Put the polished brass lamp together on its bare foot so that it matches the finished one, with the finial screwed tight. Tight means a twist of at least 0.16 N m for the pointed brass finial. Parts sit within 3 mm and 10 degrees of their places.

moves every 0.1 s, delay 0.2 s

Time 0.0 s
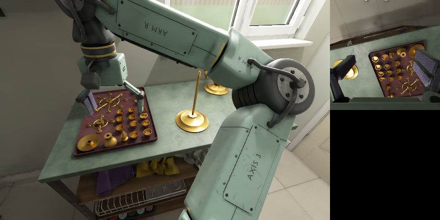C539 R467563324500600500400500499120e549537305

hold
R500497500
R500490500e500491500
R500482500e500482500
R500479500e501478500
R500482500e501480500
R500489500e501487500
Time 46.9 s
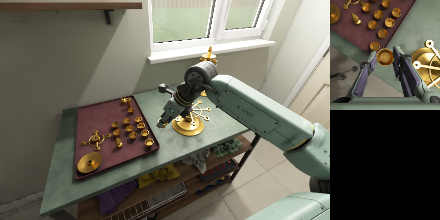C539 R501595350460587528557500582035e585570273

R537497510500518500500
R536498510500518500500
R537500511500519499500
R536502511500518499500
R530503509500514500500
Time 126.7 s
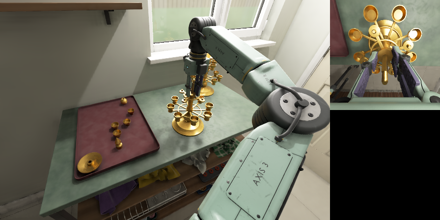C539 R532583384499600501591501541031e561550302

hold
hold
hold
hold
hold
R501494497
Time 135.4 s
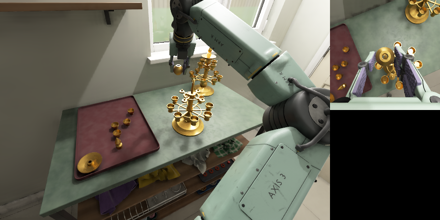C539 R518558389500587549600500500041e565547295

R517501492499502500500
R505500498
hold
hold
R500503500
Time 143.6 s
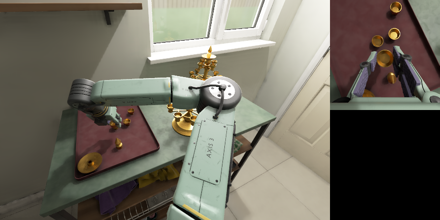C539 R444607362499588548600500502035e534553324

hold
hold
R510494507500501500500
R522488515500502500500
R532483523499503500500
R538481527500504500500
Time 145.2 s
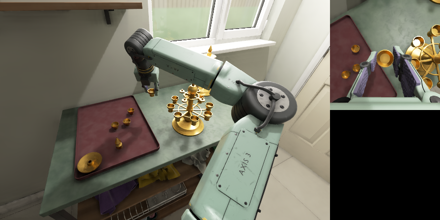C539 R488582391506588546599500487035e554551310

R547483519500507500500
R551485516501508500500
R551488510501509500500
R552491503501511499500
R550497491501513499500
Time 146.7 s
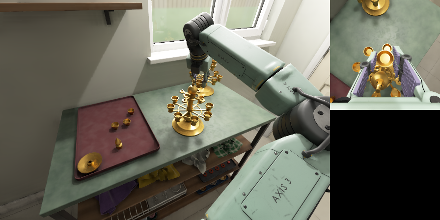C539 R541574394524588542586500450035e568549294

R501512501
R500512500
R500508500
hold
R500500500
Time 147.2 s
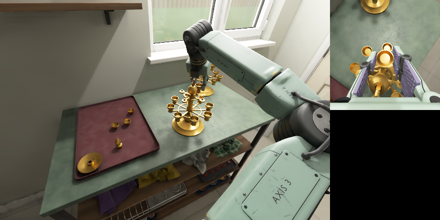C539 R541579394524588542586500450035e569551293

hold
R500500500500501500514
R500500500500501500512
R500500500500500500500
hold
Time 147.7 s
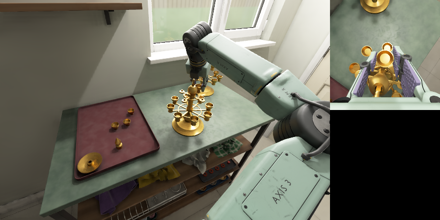C539 R541579394524588541586500449037e569552294

R500498500
R500490500
R499480501
R494473504500499500500
R487474509500497500500
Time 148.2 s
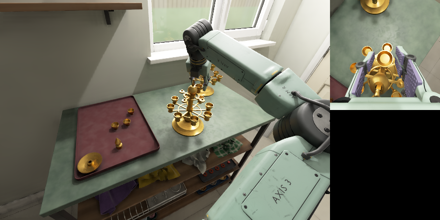C539 R541577394524588541586501449047e569551293

R474483517499495500500
R460491523499493500500
R450501520500492500500
R447509512500493500500
R446516504500494500500
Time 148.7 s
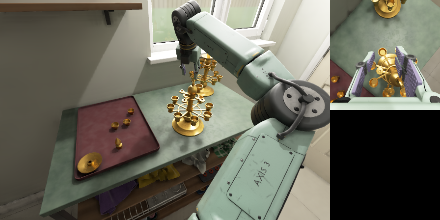C539 R527567402520588542590500457047e559546302

R447520498500495500500
R448524493501496500500
R450526489501496500500
R452528486500496500500e490510512
R452529483e488512514
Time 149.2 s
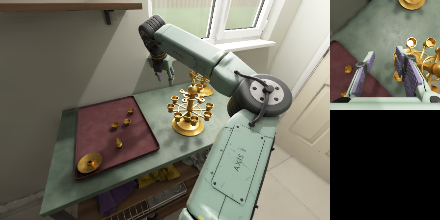C539 R499577402517588544594500465047e550547311

R454529483500498500500e487509513
R454529482500497500500
R455530481
R457530480500498501500
R456531479500498501500
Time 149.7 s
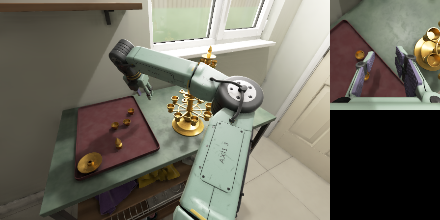C539 R474593393515588545595499470047e543551319

R459529481500498500500
R465525483
R475518488500499500500
R487509494
R495503498
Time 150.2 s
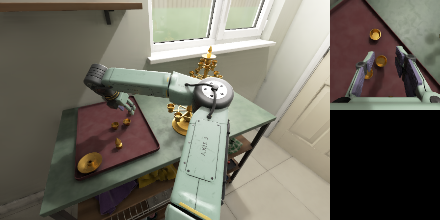C539 R452608383513588546596499473047e530556326

hold
hold
R500503499
R500507499
R500513499
R500519500
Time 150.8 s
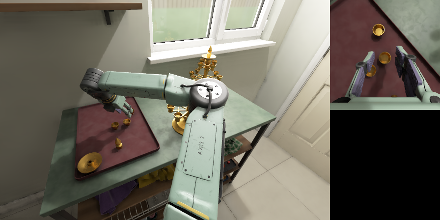C539 R451611382513588546596500473047e529557327

R500522500
R500522500
R500522499
R500521500
R500513500
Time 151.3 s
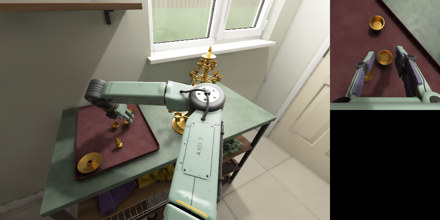C539 R451620382513588546596500473047e529561328

hold
hold
hold
R500500500500499500481
hold
hold
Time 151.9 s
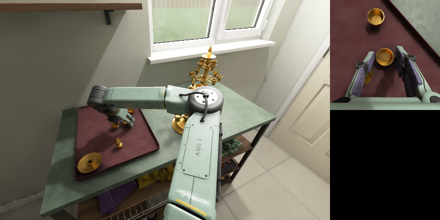C539 R451625382513588546596500473047e529564329

hold
hold
hold
hold
R500500500500500500490
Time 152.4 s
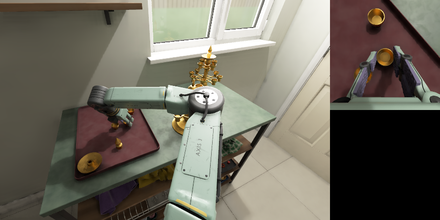C539 R451625382513588546597500474036e530564329

R500494500
R500483500
R500475500
R500474500
R500481500
R500491500
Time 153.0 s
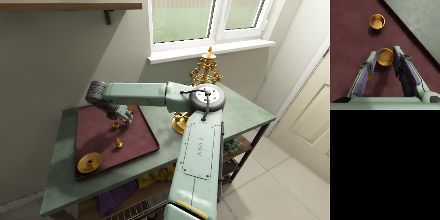C539 R451619382512588546597500474036e530561328

hold
hold
hold
R510491498500502500500
R522481496500504500500
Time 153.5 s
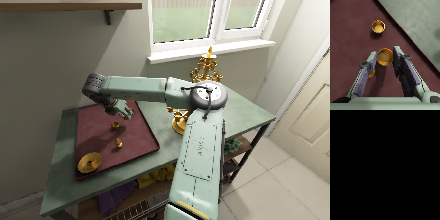C539 R451614382513588546597500474036e529558327

R532473494500505501500
R538468494500506500500
R542466493500507500500
R543466493499508500500
R544467493499507500500e526490478
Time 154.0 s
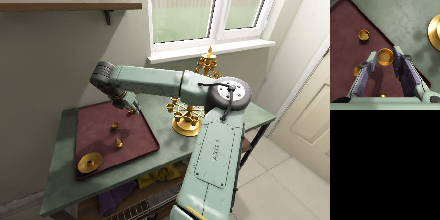C539 R465602379516588546594500466036e539553321

R545469494499507499500
R547471494500507499500
R548473494500507499500
R549476494500507500500
R550479495500507500500
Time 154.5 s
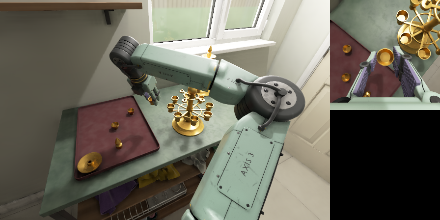C539 R489585375521588543589500455036e553547309

R551482496499506500500
R550485497499506499500
R541491498500505499500
R531494499500504499500e512504487
R516497499500502500500
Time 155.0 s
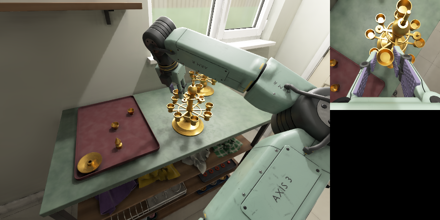C539 R516575373526588539583500445036e565545294

R505499500
hold
hold
R500500500
hold
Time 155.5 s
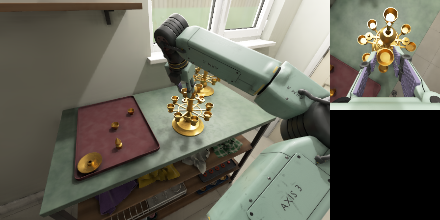C539 R522574373527588539582500443036e569546290

R500503500
R500508501
R500511501
R500513501
R500510500
R500505500
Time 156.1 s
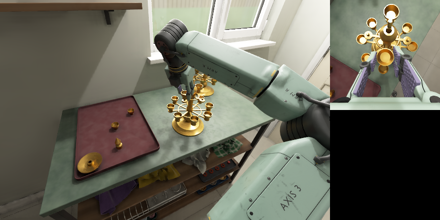C539 R522577373527588539582500443036e569548290

hold
hold
R500500500500500500515
R500500500500500500511
hold
hold
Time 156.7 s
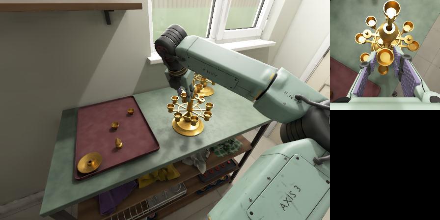C539 R522579373527588539582500443036e570549291

hold
hold
R500494500
R499482500
R492476498500498500500
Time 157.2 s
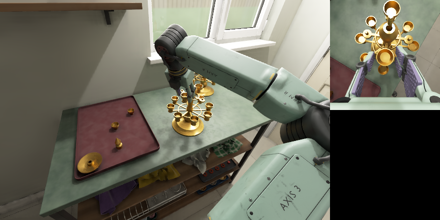C539 R522579373527588539582500443047e570549290

R482479495500494500500
R469487493500490500500
R456496491499487500500
R447504493499484500500
R447511496500484500500
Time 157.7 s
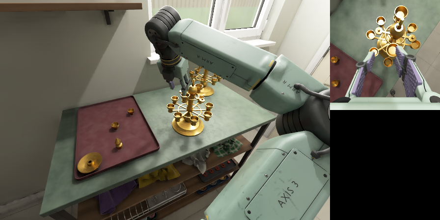C539 R509570370521588542589500454047e565544294

R447517498500484500500e484508524
R449521501500485501500
R450524503500485501500
R451527504500485500500
R453529504501485500500
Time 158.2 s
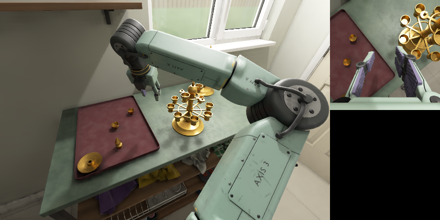C539 R481579370509588546598500482047e556546306

R453531505501485501500
R454531506501486501500
R455531507500486500500
R456532507500487500500
R456533507501487501500
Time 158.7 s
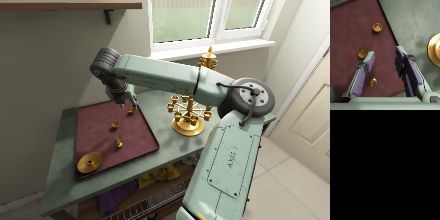C539 R459593372498588547600500505047e547551316

R462529507501488501500
R469523506501490501500
R481514504501494501500
hold
R499501501
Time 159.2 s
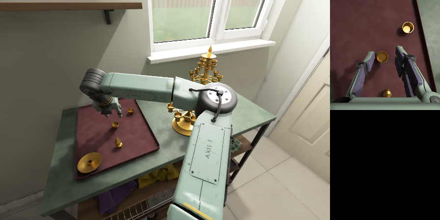C539 R439608376488588546597500526047e534559326

R501500500500500500500
hold
R501503500
R500508500
R500514500
R500518500
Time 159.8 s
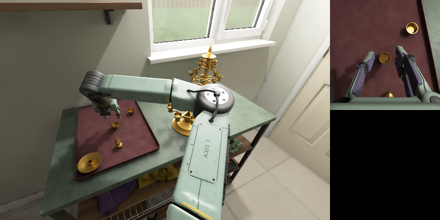C539 R438610376487588547596500527047e533561327

R500520500
R500521499
R500520499
R500519500
R500515500
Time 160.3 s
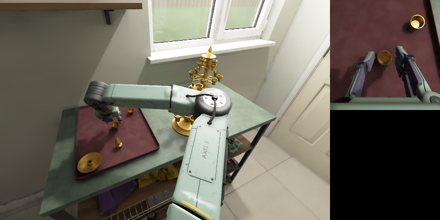C539 R438620376487588547596500527047e534566328

R500508500
hold
hold
R500500500499500500481
hold
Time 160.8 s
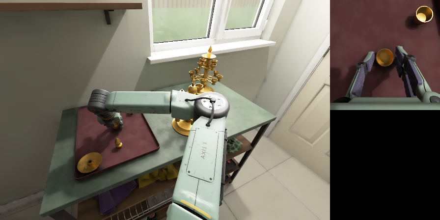C539 R438625376487588547596500527047e534568328

R500500500500500500500
hold
hold
hold
R500498500500500500491
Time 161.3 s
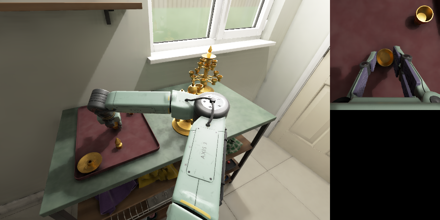C539 R438625376487588546596500527036e534568328

R500490500
R500482500
R500479500
R500481501
R500489500
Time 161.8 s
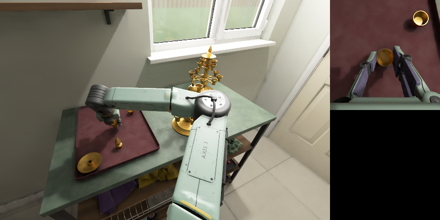C539 R438620376487588546596500527035e534566328

R500496500
hold
hold
R511491503500497500500e511502496
R523481507500493500500
R535473510500490500500
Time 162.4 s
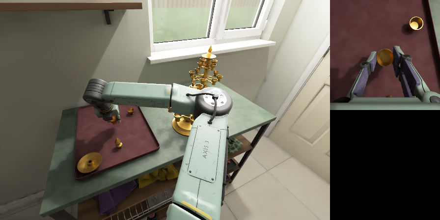C539 R438616376487588546596500527035e533563327

R540469511500489500500
R542467512500488500500
R544466513500487500500
R545467513500487500500
R545468512499487500500
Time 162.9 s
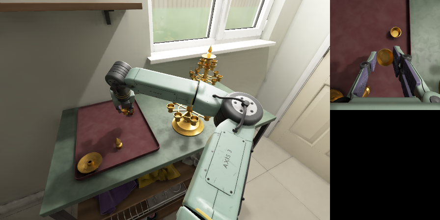C539 R455602381479588543590500543035e550563318

R546470512499487500500
R548471512500487499500
R549474511500487499500
R548477510500486500500
R550480509500486500500e508507494
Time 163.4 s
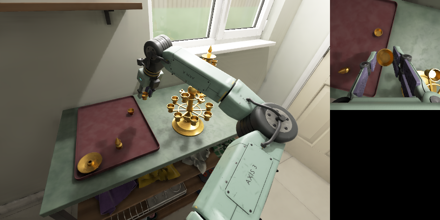C539 R483583388468588536575500566035e563564307

R554483509500486500500
R553488507500486499500
R553493506500487499500
R543498504500489499500
R533500503500492499500
